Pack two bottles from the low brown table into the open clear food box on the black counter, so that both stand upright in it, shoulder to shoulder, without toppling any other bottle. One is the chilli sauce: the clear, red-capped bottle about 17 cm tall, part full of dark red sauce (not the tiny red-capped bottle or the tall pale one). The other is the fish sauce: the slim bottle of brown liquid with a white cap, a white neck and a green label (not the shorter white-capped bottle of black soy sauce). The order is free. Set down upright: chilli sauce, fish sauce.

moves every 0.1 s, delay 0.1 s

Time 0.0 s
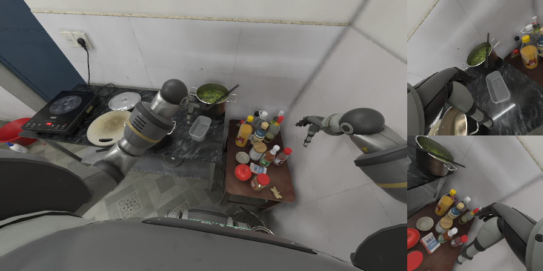C554 R597608331500600500515500599081t513490603i518589604m503590605r489590602l476588586e617576233 L487603355500600500485500401080t513510603i518411604m503411605r489410602l476412586e430597286

hold
R500503502501502501500 L499499500
R500509506502504503500 L496498499
R501515511502507504500 L493497498
R502520514504509505500 L492497498
R503525514505511507500 L490496498
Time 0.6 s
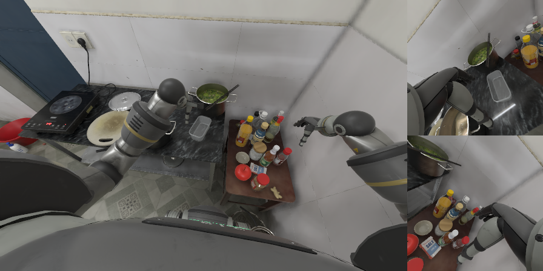C554 R597612335496600503523498597081t513490603i518589604m503590605r489590602l476588586e615579234 L485602354500600500485500401080t513510603i518411604m503411605r489410602l476412586e428597286

R505529513505513508500 L489495498
R507531511505513508500e480522500 L488495498
R508533508506513507500 L488496498
R510533504506513507500 L488495499
R513532500506513508500 L488494499
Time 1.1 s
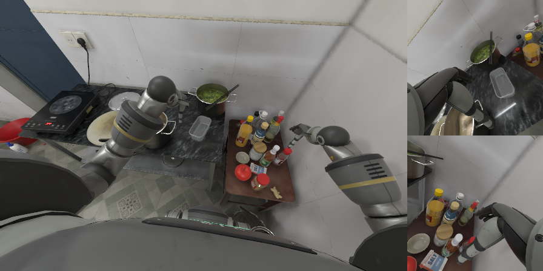C554 R600629341483597516546494589081t513490603i518589604m503590605r489590602l476588586e605590234 L479600353500600500485500401080t513510603i518411604m503411605r489410602l476412586e424596284

R515532495505513508500 L489495499
R515530492505513508500e482515488 L489495499
R515527490505513507500e482514488 L488495500
R514525488505512506500 L489496500
R512520489504510505500 L492497500
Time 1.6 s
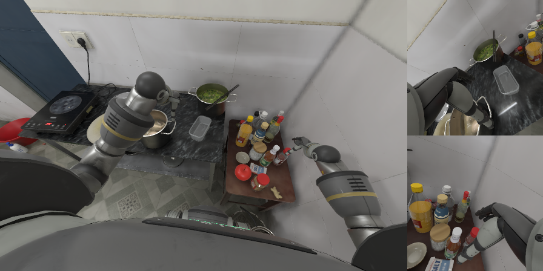C554 R608644338475592530567494574081t513490603i518589604m503590605r489590602l476588586e597597229 L472597353500600500485500401080t513510603i518411604m503411605r489410602l476412586e420594284

R509514492503507504500 L494498500
R506508495502504503500 L496498500
L498499500
hold
hold
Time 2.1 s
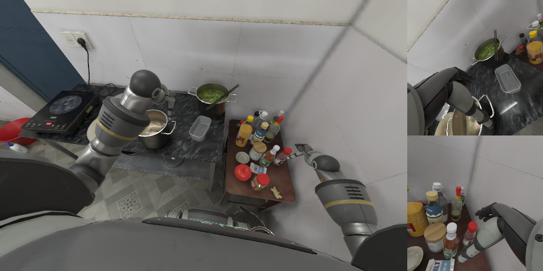C554 R612650335473589536573495568081t513490603i518589604m503590605r489590602l476588586e593599226 L470596353500600500485500401080t513510603i518411604m503411605r489410602l476412586e417594283

R499501500 L500501501
R500507500e509499500 L500507501e501507500
R500517499499500500500e519501500 L500516500e503518501
R500525499e522506501 L501525500499500500500e503526501
R500528500e518509502 L501529501e502528501
R500526500500500500500e514511503 L500526501e501527502
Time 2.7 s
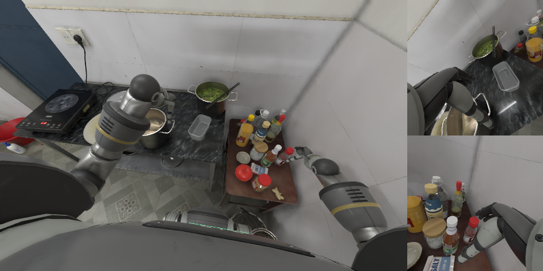C554 R611652331473590535573496568081t513490603i518589604m503590605r489590602l476588586e599594223 L470598350500600499485499401080t513510603i518411604m503411605r489410602l476412586e418594279

R500522499e511513502 L500522500e501526503
R500519500e505517501 L500519500e502525504
R500516501e501520499 L500516500e502524506
R500508502501500500500e501518498 Le502522509
R500500502e501509498 L500500499501500500500
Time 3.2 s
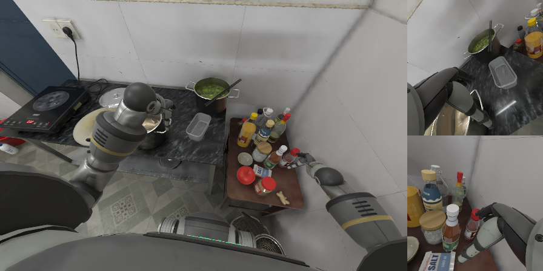C554 R610652322473590535573496568081t513490603i518589604m503590605r489590602l476588586e602591215 L468598341500600499485499401080t513510603i518411604m503411605r489410602l476412586e417597273

hold
hold
R500502499500500500500
L500502501
R503500503500501500500t500502501i500498501m500497500r500497500l500498501
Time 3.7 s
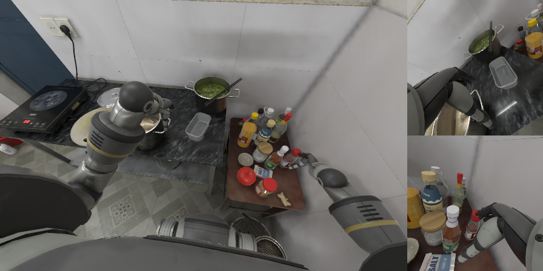C554 R610649322473589536573495568081t513490603i518589604m503590605r489590602l476588586e602592213 L468595340500600500485500401080t513510603i518411604m503411605r489410602l476412586e417598273

R509498509501503502500t500507502i500497501m500498500
R516499517502505503500t500501500i500499500m500499500r500499500l500501500
R523500526503508504500t500501500i500499500m500499500r500499500l500500501
R526505530504509506500t500498500
R526515531504510506500
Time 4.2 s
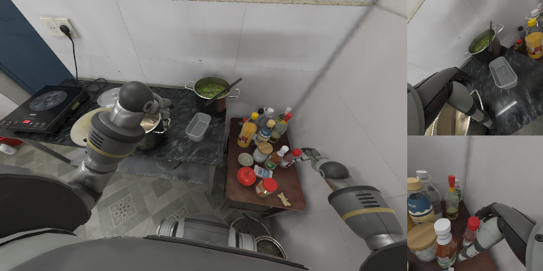C554 R618649331472586542580497560081t513493604i518587605m503587605r490587602l476586587e602593220 L468595340500600500485500401080t513510603i518411604m503411605r489410602l476412586e417598273

R521524526504509505500
R512527517503506503500
R505524509501504502500r500501500
R501516504
R500509501
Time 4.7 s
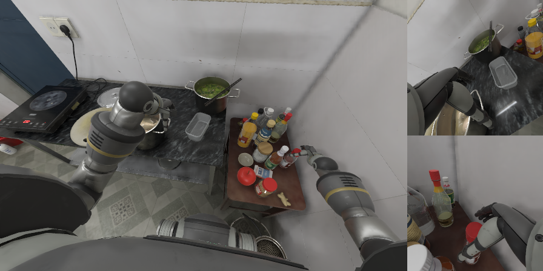C554 R625661341471582549586500550081t513492604i518586605m503587605r490587602l476586587e597596237 L468595340500600500485500401080t513510603i518411604m503411605r489410602l476412586e417598273

hold
hold
R500509500t500503500i500497500m500499500r500499500l500502499
R501520501t500506500i500494500m500495500r500496500l500499501
R501526502t500506500i500494500r500495500
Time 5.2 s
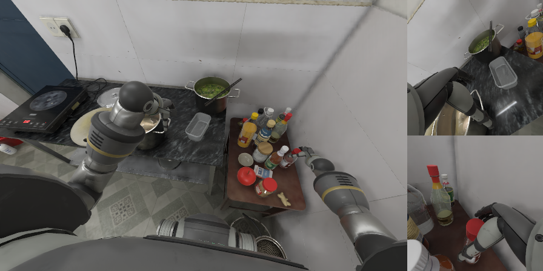C554 R626665341471582549586500550079t513494604i518584605m503586605r490587602l476587586e596596239 L468595340500600500485500401080t513510603i518411604m503411605r489410602l476412586e417598273

R501526502501500500500t500506500i500494500m500495500r500495500
R500524501t500506500i500494500m500495500r500495500l500497501
R500520502t500506500i500493500m500495500r500495500l500496502
R499515502t500506500i500494500m500495500r500495500l500498501
R501510501t500506500i500494500m500495500r500495500
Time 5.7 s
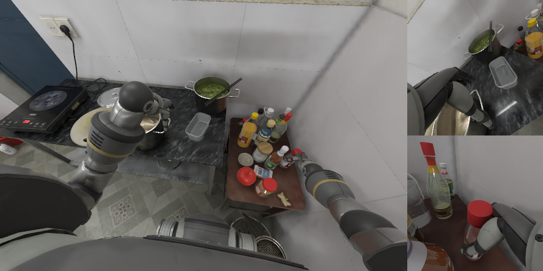C554 R626677342471581550586500550060t513503604i518574605m503578605r490579602l476582589e593595251 L468595340500600500485500401080t513510603i518411604m503411605r489410602l476412586e417598273

R501505500t500506500i500494500m500495500r500495500l501498501
R502501500500500499500t500505500i500494500m500495500r500495500
Rt500505500i500495500m500495500r500495500l500497501
Rt500505500i500500501m500495500r500495500l500496502
Rt500499500i500501500m500495500r500495500
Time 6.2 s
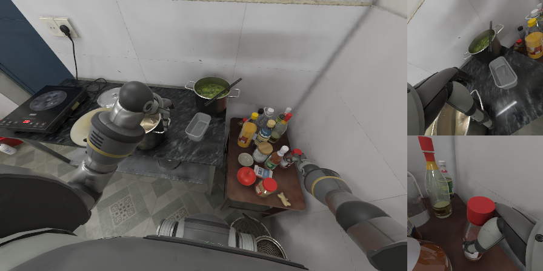C554 R626679343472582550586499550047t513510604i518567605m503571605r490571602l477579590e592593256 L468595340500600500485500401080t513510603i518411604m503411605r489410602l476412586e417598273

Rt500506500i500496500m500499500r500494500l500496501
Rt501519497i500489498m500496499l500494501
Rt502532492i499484497m500493498l500491500
Rt502533491i499483497m500491498r500496499l500492500
Rt501533490i499482496m500489498r500495499l500494500
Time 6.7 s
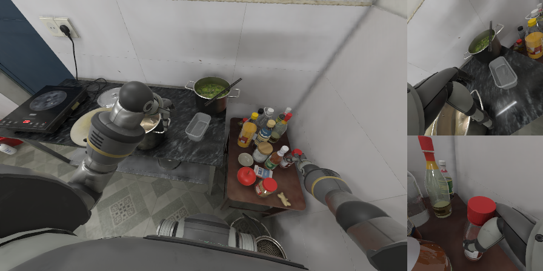C554 R626679342472582550586499550043t514513604i518566605m503570605r489568602l477569592e592593256 L468595340500600500485500401080t513510603i518411604m503411605r489410602l476412586e417598273

Rr501495499l500496500
hold
R499499500
R498494500
R499486501
R501477501500500500500
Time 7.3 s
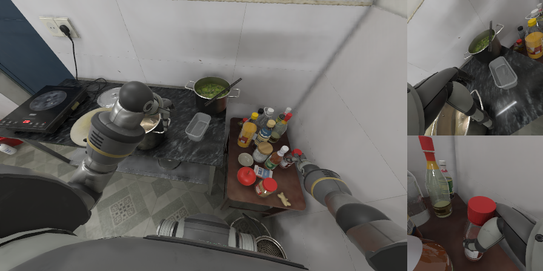C554 R625678342471582550586499550042t514513604i518565605m503570605r489568602l477564592e591594253 L468596340500600500485500401080t513510603i518411604m503411605r489410602l476412586e417598273

R501469500
R501460500
R501454500
R501449500
R500447500
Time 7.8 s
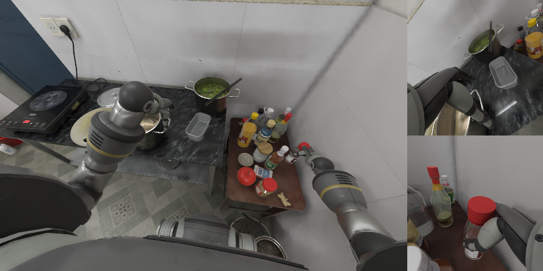C554 R626660342472582550587499550042t514513604i518565605m503570605r489568602l477564592e595597239 L468595340500600500485500401080t513510603i518411604m503411605r489410602l476412586e417598273

R497446502500498500500t499532490e516490485
R494447503500496500500e516488489
R487449504500493501500e517486493
R478452506500491501500e516485497
R470458508500490500500
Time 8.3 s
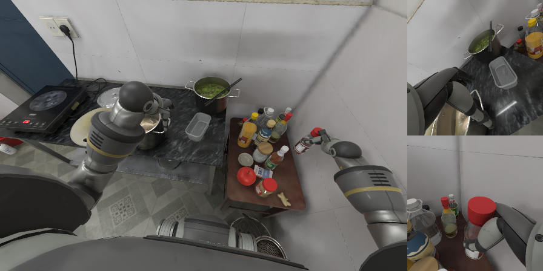C554 R623632343469582548584500555042t512513604i518565605m503570605r489569602l477564592e604591231 L468595340500600500485500401080t513510603i518411604m503411605r489410602l476412586e417598273

R464462510500489500500
R460467511500489500500
R457470511500490500500
R454474511500490501500e496501516
R453477511500489501500e493503518
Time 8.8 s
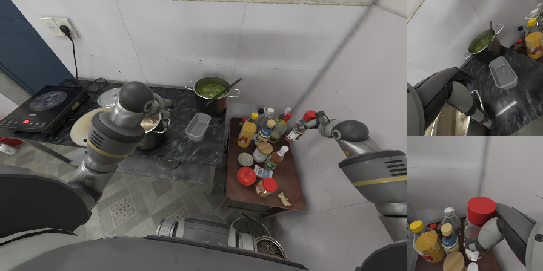C554 R603612348461582541572499570042t512513604i518565605m503570605r489569602l477564592e608586235 L468596340500600500485500401080t513510603i518411604m503411605r489410602l476412586e417598273

R452480511500489500500
R451482511500490500500
R450484511500490500500
R450485511500490500500e486505525
R450487510500490500500e483505525
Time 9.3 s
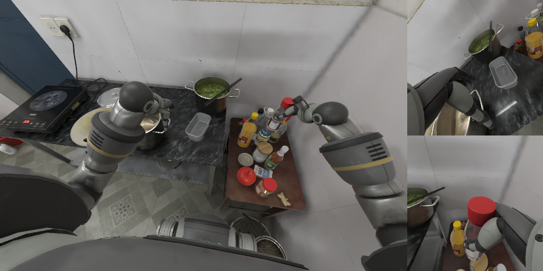C554 R576602354453582533557500582042t512513604i518565605m503570605r489569602l477564592e603588246 L468596340500600500485500401080t513510603i518411604m503411605r489410602l476412586e417598273

R449489510500489500500e481504525
R449490509500489500500e480503526
R448492509500490501500
R448494509500490501500
R447494508500490500500
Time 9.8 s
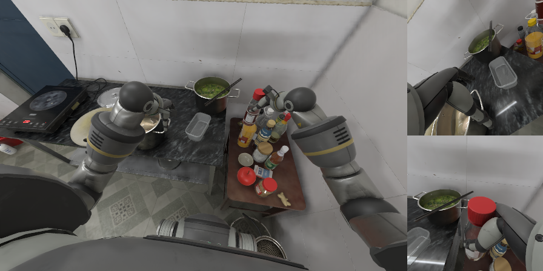C554 R548596359447582523540500592042t512513604i518565605m503570605r489569602l477564592e593590260 L468596340500600500485500401080t513510603i518411604m503411605r489410602l476412586e417598273

R447496506500490500500e473501523
R447498506500490500500e471501521
R447500505500489500500e472500520
R448502503500489500500e472500518
R448506501500490500500
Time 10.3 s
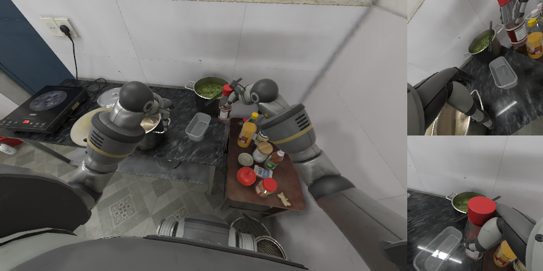C554 R519595363444582512521500598042t512513604i518565605m503570605r489569602l477564592e578590273 L468596340500600500485500401080t513510603i518411604m503411605r489410602l476412586e417598273

R449508498500491500500e478496515
R455510495500491500500e487494512
R464512493500493500500t502532490m501489498e493494509
R475513491500496501500e498496505
R483511490e499500500
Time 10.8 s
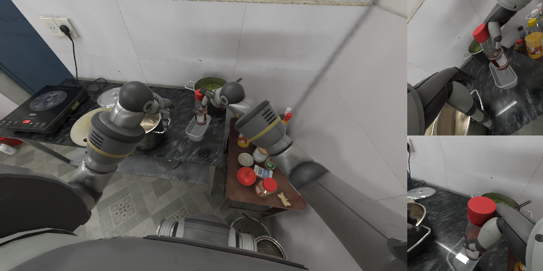C554 R493600361443582502504501600042t512513604i518565605m503570605r489569602l477564592e568588280 L468595340500600500485500401080t513510603i518411604m503411605r489410602l476412586e417598273

R491508492e500501499 L500500500
R495505495e502500500
R499502498e502499501
R500500499
hold
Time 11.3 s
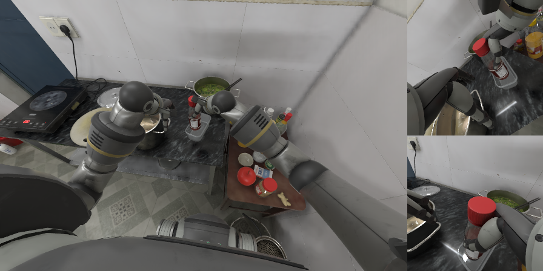C554 R488604358442581501503501600042t513513604i518565605m503570605r489569602l477564592e569588280 L468596340500600500485500401080t513510603i518411604m503411605r489410602l476412586e417598273

hold
R499505500500500499500
R499510500
R499514500
R500517501500500499500
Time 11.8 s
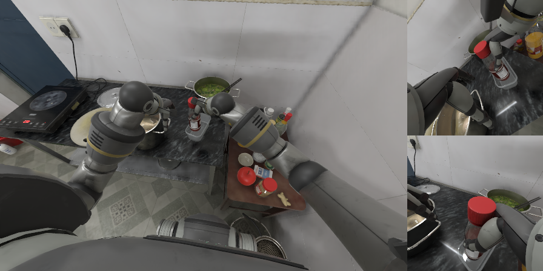C554 R488607358443582501503501600042t513513604i518565605m503570605r489569602l477564592e568589280 L468595340500600500485500401080t513510603i518411604m503411605r489410602l476412586e417598273

R501520500
R500522500
R500522500
R500519500
R501515500
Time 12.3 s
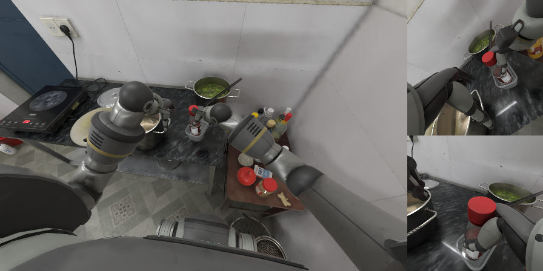C554 R488618358443582501503501600042t513513604i518565605m503570605r489569602l477564592e567591278 L468595340500600500485500401080t513510603i518411604m503411605r489410602l476412586e417598273

R501512500
R500507500e503497502
R500504500e505495504
R501502500e504496503
hold
